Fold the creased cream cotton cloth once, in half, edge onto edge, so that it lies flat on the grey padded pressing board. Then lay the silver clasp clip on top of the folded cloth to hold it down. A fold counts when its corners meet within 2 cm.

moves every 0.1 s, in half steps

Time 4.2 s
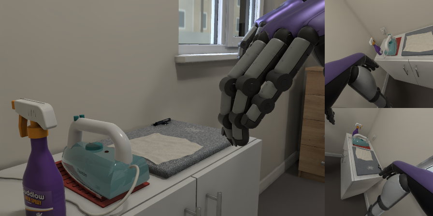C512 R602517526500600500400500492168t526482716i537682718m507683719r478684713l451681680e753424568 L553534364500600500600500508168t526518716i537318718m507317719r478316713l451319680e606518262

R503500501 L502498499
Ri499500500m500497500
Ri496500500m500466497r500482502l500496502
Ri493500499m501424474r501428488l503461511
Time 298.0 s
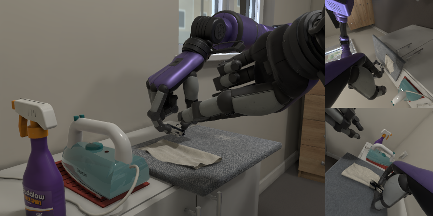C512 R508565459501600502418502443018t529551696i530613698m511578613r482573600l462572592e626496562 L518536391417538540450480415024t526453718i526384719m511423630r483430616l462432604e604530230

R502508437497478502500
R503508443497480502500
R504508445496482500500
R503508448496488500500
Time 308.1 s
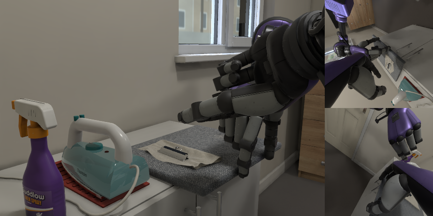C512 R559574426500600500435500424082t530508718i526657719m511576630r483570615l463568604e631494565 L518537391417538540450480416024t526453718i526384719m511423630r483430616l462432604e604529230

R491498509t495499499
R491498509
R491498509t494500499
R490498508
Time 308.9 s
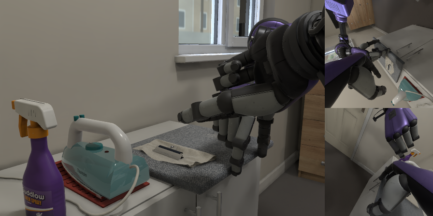C512 R556574430500600500435500424084t526506717i526657719m511576630r483570615l463568604e631496566 L518537391417538540450480416024t526453718i526384719m511423630r483430616l462432604e604529230

R489498509
R490498508
R491498509t496502500
R491498509e483512494
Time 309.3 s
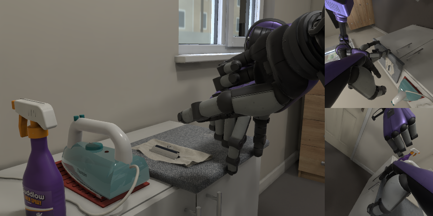C512 R554574431500600500435500424084t526506717i526657719m511576630r483570615l463568604e631496567 L518537391417538540450480416024t526453718i526384719m511423630r483430616l462432604e604529230

R491498509t497502501
R493498508t498502501
R492496507
R490496508t498500500
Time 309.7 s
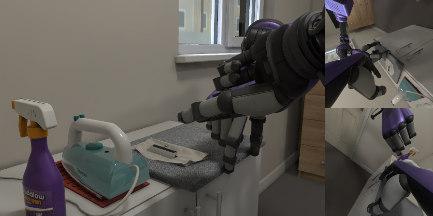C512 R552574433500600500435500424083t525507718i527657719m511576630r483570615l463568604e631497567 L518537391417538540450480416024t526453718i526384719m511423630r483430616l462432604e604529230

R490498510t500501500i500496501m500500499r500500499l500500499
R491498509t501505500i500492501m500500495r500501496l500501496
R490498508t501509500i500489500m500499494r500500495l501501495
R490498508t500511500i500488500m500499494r500500495l501501496
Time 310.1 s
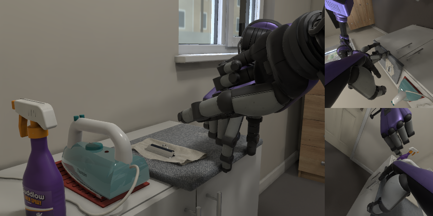C512 R550574434500600500436500423076t527511718i527651720m511576626r483571611l463569601e632498568 L518536391417538540450480416024t526453718i526384719m511423630r483430616l462432604e604529230

R490498508t499507500i499495500m500500494r500500495l501501496
R491498509t499500500i499501500m500500494r500501495l501501496
R491498509t499496500i499504500m500500495r500501495l501501496
R491498509t499495500i499505500m500500495r500501495l500501496
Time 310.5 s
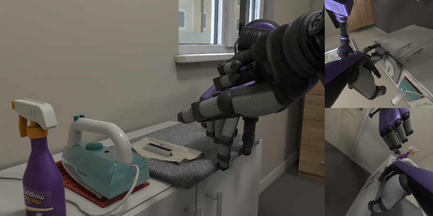C512 R548574436500600500436500423069t528516718i527648720m511576618r483571605l463571595e632498568 L518537391417538540450480416024t526453718i526384719m511423630r483430616l462432604e604529230

R491498509t499495500i499506500m500502498r499502497l499501498
R491498509t499495499m500501502r499501501l500499501
R491498509i499505499m500500505r500500504l501499504
R491498509t498496499m500499506r500499505l501498504
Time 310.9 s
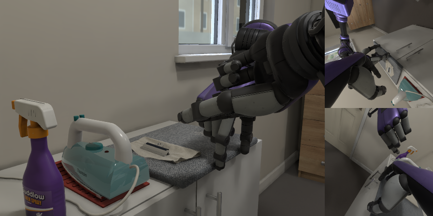C512 R546574437500600500436500423076t528512718i527651720m511577619r483572605l463570595e632499568 L518537391417538540450480416024t526453718i526384719m511423630r483430616l462432604e604529230

R490498510m500500505r500499505l501499504
R491496509t498497500i499503500m500500504r500499504l500499503
R491496509m500500503r500500503l500500503
R491496509m500500503r500500503
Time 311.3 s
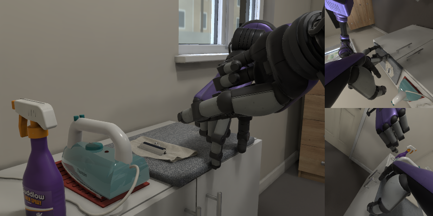C512 R544574439500600500436500423079t528510718i527654720m511576625r483571611l463569600e632499569 L518537391417538540450480416024t526453718i526384719m511423630r483430616l462432604e604529230

R491498509i499502500l501500502
R493498508
R493498508m500500501e482512492
R491498509r500500501
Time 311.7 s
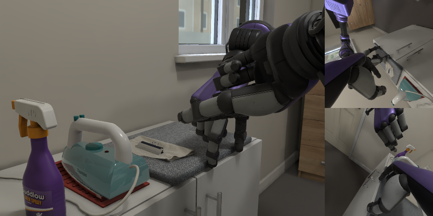C512 R543574441500600500436500423080t528509718i527654720m511576627r483571613l463569602e632500569 L518536391417538540450480416024t526453718i526384719m511423630r483430616l462432604e604529230

R491498509
R491498509t498498500m500500501
R492498511l500500501
R491498509
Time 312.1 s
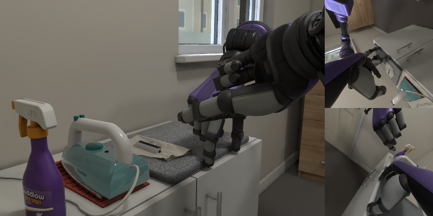C512 R541574443500600500436500423080t528509718i527655720m511576628r483571613l463569602e632501569 L518536391417538540450480416024t526453718i526384719m511423630r483430616l462432604e604529230

R491500509
R493500508
R491500509
R490500510
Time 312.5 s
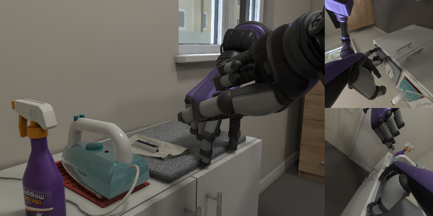C512 R539574444500600500436500423081t528508718i527655720m511576628r483571614l463569603e632502570 L518536391417538540450480416024t526453718i526384719m511423630r483430616l462432604e604529230

R491498509
R491498509
R492500507
R497500504
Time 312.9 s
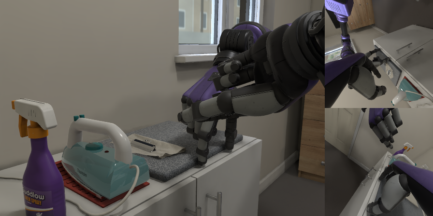C512 R537574446500600500436500423081t528508718i527655720m511576628r483571614l463569603e632502570 L518537391417538540450480416024t526453718i526384719m511423630r483430616l462432604e604529230

Rt498500500
Rm500500499l500500499
Rr500500499
R505498497
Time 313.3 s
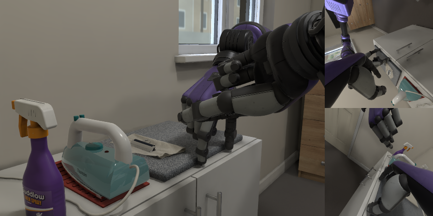C512 R537574446500600500436500423081t528509718i527655720m511576627r483571613l463569602e632502570 L518537391417538540450480416024t526453718i526384719m511423630r483430616l462432604e604529230

R515494489m500500499r500500499l501500499
R521490484t499500500
R522486486m500500501r500500501l500500501
R522484490t500498500i500502500m500500503r500500502l500499502
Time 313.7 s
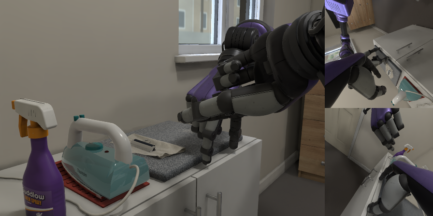C512 R540572443499600500435500424081t526508718i526655720m511576627r483571613l463569602e633501569 L518536391417538540450480416024t526453718i526384719m511423630r483430616l462432604e604529230

R526482493t500497500i500503500r500499503l500499503
R533480493t500496500i500504500
R539474492
R546468493t500497500i500503500e498498497
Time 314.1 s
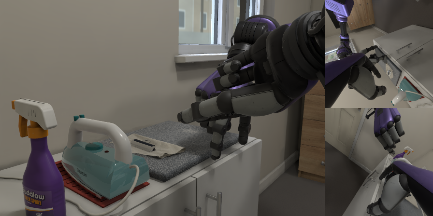C512 R546569442499600500435499424087t526505718i526659720m511576629r483570616l463568605e636499571 L518537391417538540450480416024t526453718i526384719m511423630r483430616l462432604e604529230

R553464496
R557460500t500496500i500503500
R564454499
R571450500t500497500i500503500
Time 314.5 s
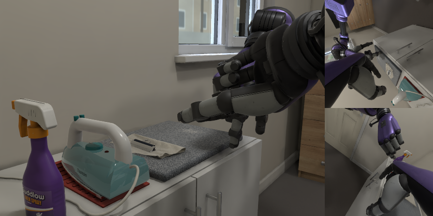C512 R560559441498600499435498424093t526500718i526663720m511576629r483570616l463568605e642498574 L518536391417538540450480416024t526453718i526384719m511423630r483430616l462432604e604530230

R574452505e512494505
R575452511t500498500
R578452514t500499500
R579450515
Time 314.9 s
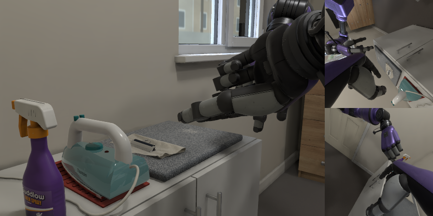C512 R575549444497600499435497424096t526498718i526665720m511576629r483570616l463568605e650499578 L518537391417539540450480416024t526453718i526384719m511423630r483430616l462432604e604529230

R578452516e515498506
R573454516
R566458516
R556462515
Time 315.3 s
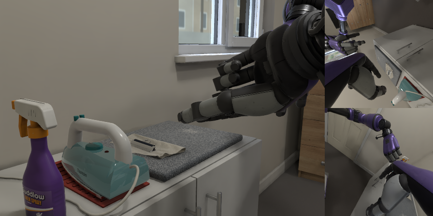C512 R590540447497600499435497424096t526498718i526665720m511576629r483570616l463568605e659501582 L518537391417538540450480416024t526453718i526384719m511423630r483430616l462432604e604529230

R546470513
R535478510
R519488505
hold
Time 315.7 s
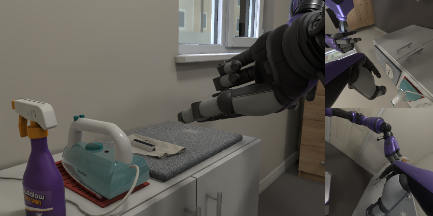C512 R596537449498600499435498424096t526498718i526665720m511576629r483570616l463568605e662501584 L518536391417538540450480416024t526453718i526384719m511423630r483430616l462432604e604529230

hold
hold
R503498501
hold
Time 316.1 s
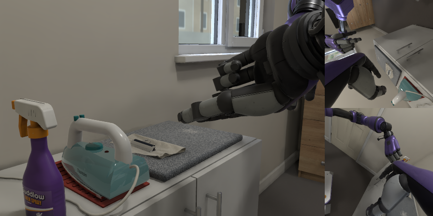C512 R596537449500600500436500424096t526498718i526665720m511576629r483570616l463568605e661500583 L518537391417538540450480416024t526453718i526384719m511423630r483430616l462432604e604529230

hold
hold
hold
hold
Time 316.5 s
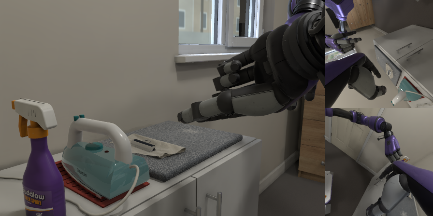C512 R596537449500600500436500424096t526498718i526665720m511576629r483570616l463568605e661500583 L518537391417538540450480416024t526453718i526384719m511423630r483430616l462432604e604529230

hold
hold
hold
hold
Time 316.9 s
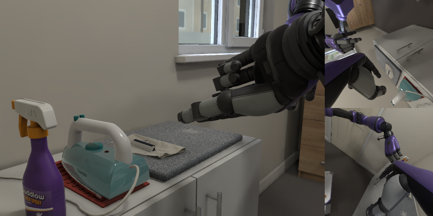C512 R596537449500600500436500424096t526498718i526665720m511576629r483570616l463568605e661500583 L518537391417538540450480416024t526453718i526384719m511423630r483430616l462432604e604529230

done
